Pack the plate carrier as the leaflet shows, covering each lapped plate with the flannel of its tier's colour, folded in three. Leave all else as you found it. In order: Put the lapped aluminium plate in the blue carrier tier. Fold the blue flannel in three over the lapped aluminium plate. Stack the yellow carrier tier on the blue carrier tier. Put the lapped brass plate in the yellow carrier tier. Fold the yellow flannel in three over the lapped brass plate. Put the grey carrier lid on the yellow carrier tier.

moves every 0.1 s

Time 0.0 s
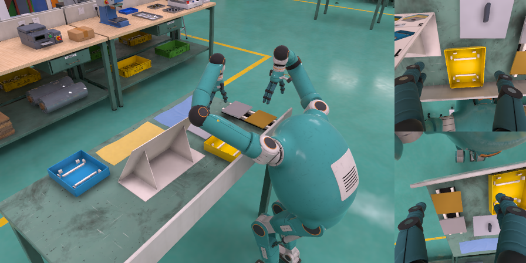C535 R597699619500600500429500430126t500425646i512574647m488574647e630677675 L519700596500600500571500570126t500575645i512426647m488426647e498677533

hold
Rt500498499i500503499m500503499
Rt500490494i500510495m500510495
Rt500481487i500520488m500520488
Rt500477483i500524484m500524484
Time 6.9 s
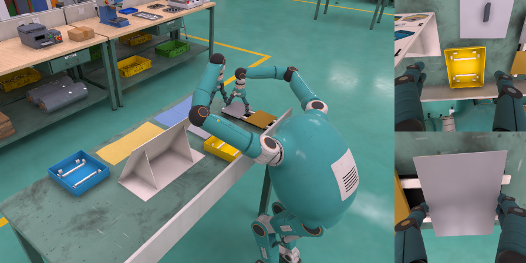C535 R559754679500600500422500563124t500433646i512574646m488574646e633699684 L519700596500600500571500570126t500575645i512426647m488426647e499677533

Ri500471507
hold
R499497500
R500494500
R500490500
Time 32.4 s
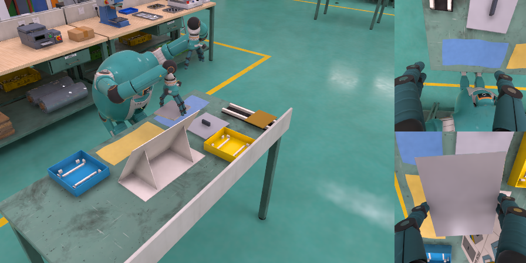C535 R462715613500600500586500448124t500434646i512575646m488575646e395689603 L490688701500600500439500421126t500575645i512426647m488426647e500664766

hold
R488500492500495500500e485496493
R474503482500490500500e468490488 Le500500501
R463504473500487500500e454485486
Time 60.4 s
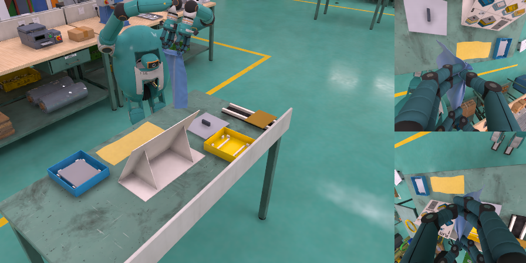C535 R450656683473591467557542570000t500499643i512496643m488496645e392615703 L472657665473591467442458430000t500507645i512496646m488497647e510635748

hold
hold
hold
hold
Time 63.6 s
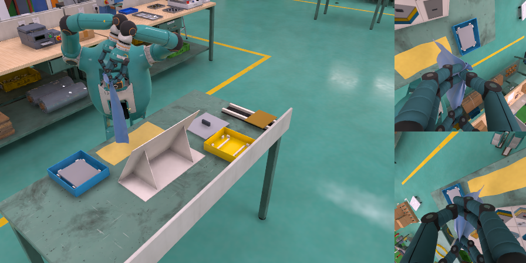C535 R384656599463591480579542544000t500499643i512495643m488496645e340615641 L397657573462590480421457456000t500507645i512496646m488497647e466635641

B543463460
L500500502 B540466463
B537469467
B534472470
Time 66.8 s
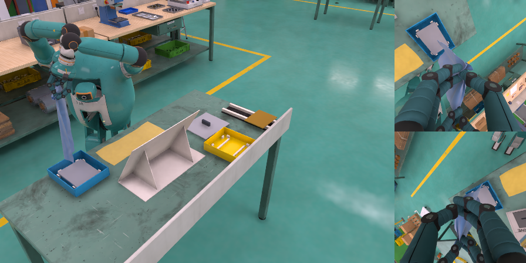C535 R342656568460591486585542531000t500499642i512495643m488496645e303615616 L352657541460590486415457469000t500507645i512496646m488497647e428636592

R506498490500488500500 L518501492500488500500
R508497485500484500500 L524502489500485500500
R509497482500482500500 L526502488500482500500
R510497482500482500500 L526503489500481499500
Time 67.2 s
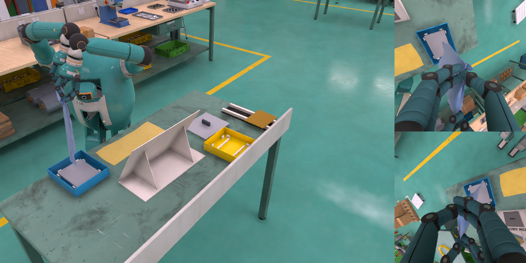C535 R346655562464591477575542550000t500499642i512495643m488496645e305616615 L362658537464590477425457450000t500507645i512496646m488497647e434635594

R510496481499481500500 L525503491500481499500
R509496481499482500500 L524503492500482500500
R508497483500484500500e505502500 L521503492500485500500
R506498486500487500500e504502499 L517504493500488499500
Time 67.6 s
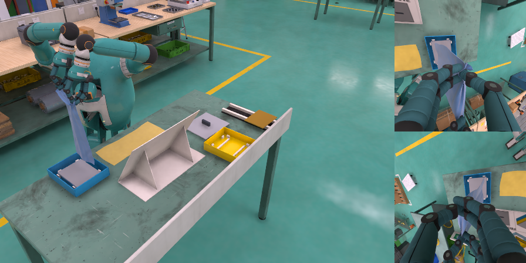C535 R349654554471591469561542567000t500499643i512495643m488496645e307618614 L371659533471591469439458433000t500507645i512496646m488497647e439635597

R505498490499491500500 L512503495500491499500
R503499494499494500500 L507501497499494499500
R501501496 L504502499500497500500
hold
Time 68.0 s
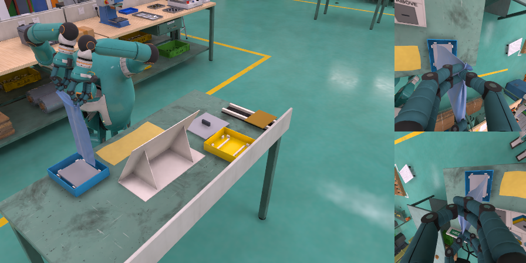C535 R351653551474590466555543571000t500499643i512495643m488496645e307619613 L374660532474591467444458429000t500507645i512496646m488497647e440635598

hold
hold
hold
hold
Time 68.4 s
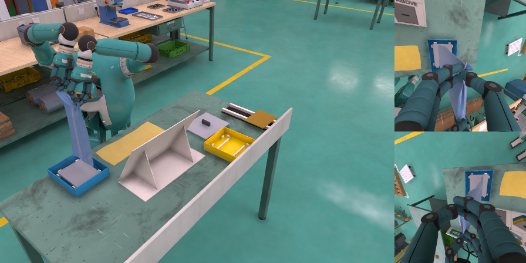C535 R351653551474590466555543571000t500499643i512495643m488496645e307619613 L374660532474591467444458429000t500507645i512496646m488497647e441635598

hold
hold
hold
hold
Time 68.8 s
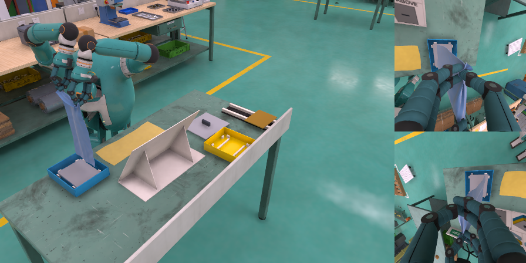C535 R351653551474590466555543571000t500499643i512495643m488496645e307619613 L374660532474591467444458429000t500507645i512496646m488497647e441635598

hold
hold
hold
hold
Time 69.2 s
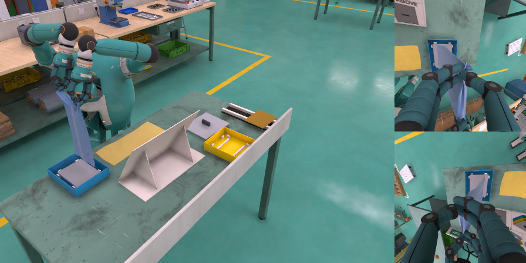C535 R351653551474590466555543571000t500499643i512495643m488496645e307619613 L374660532474591467444458429000t500507645i512496646m488497647e441635598

hold
hold
hold
hold
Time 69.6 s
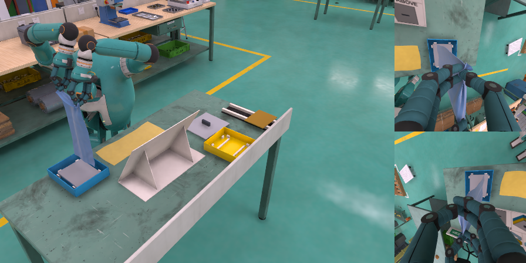C535 R351653551474590466555543571000t500499643i512495643m488496645e307619613 L374660532474591467444458429000t500507645i512496646m488497647e441635598

hold
hold
hold
hold
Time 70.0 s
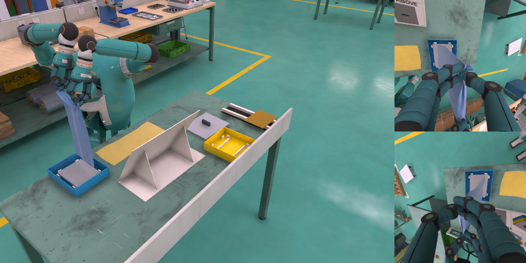C535 R351653551474590466555543571000t500499643i512495643m488496645e307619613 L374660532474591467444458429000t500507645i512496646m488497647e441635598

hold
hold
hold
hold
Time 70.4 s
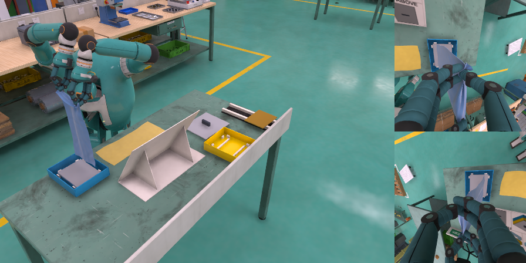C535 R351653551474590466555543571000t500499643i512495643m488496645e307619613 L374660532474591467444458429000t500507645i512496646m488497647e441635598

hold
hold
hold
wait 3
R501511502 L500510501
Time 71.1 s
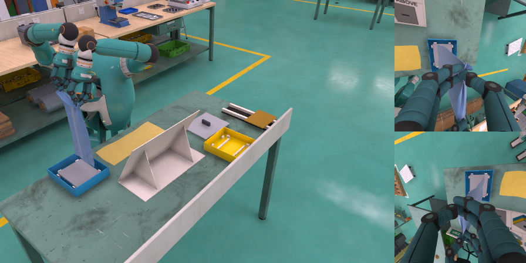C535 R351654551474590466556543571000t500499643i512495643m488496645e307619613 L374660532474591467444458429000t500507645i512496646m488497647e441635598

R501522503 L501522502
R500531501501500499500 L502532501
R498533499e488505492 L500533498500500499500
R492532492502500499500e487507492 L494532491502500498500
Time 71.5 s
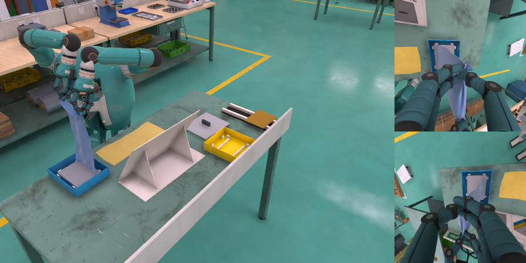C535 R350667551474591467556542572000t500499643i512495643m488496645e303621610 L374673532475591467444459429000t500507645i512496646m488497647e444639598

R486528485503500498500 L488530484503500498500
R482527480503500497500 L483528479503500498500
R482527479503500497500 L482527478503500498500
R482526478503500498500 L484526479503499497500
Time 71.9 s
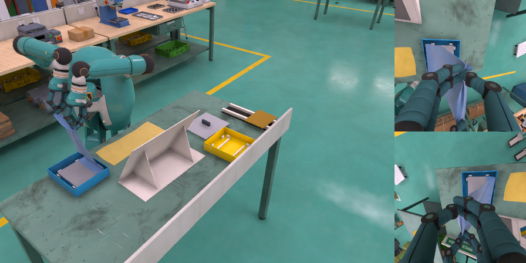C535 R343679543478593471557537573000t500499643i512495643m488496645e297627605 L367685523478593472442464427000t500507645i512496646m488497647e436644591

R483526478503500498500 L485526479503499497500
R483526478503500498500 L484527479502500498500
R485527481504500497500 L485528481502500498500
R493529493504500497500e493513492 L495529493503500497500e487509493
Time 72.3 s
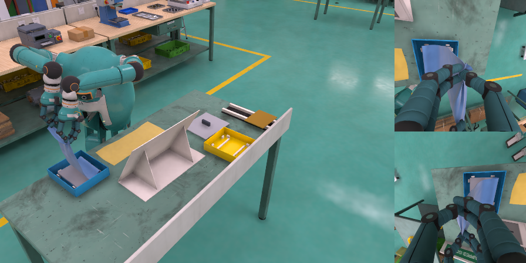C535 R337690535481595476559530575000t500499643i512495643m488496645e293635599 L361697516481595476441470425000t500507645i512496646m488497647e424650584

R503529505503499497500e494508495 L505529506504500497500
R512528515503500497500e496507496 L513528516503500497500
R516528519504500497500e499508496 L515527519503500497500
R516529519504500497500 L515527520504500497500
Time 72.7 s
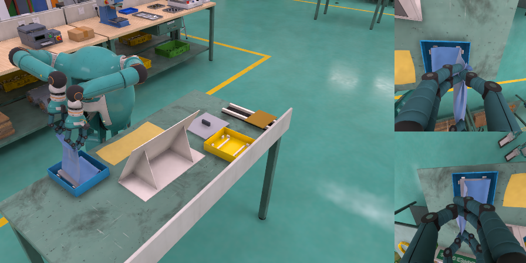C535 R342703541485597481560524577000t500499642i512495643m488496645e291639597 L366709522486597481440476424000t500507645i512496646m488497647e428653584

R515528519504500497500 L515528521504500497500
R515527519504500497500 L515529520504500498500
R516528519504500497500 L516529520504499498500
R515527518504500497500 L515527519504500497500
